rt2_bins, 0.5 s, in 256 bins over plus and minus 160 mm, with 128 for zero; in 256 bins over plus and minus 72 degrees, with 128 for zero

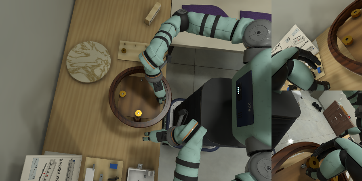R 397 -14 1022, 0 0 -100, -43 90 0, 22, tips 12 22 104, 20 57 105, 5 57 105. L 398 159 1036, 0 0 -100, -97 -25 0, 39, tips 12 -14 104, 20 -65 105, 5 -65 105. Base. Camera 484 191 1841, 1 -25 -97, -99 -11 2

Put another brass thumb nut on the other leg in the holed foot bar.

0 126 132 116 127 128 129 233 128 128 128 128 128 128 128 128 128 128 128 128 128 128 128 129 128 128 128 128 128 128 128 128 128 128 128 128
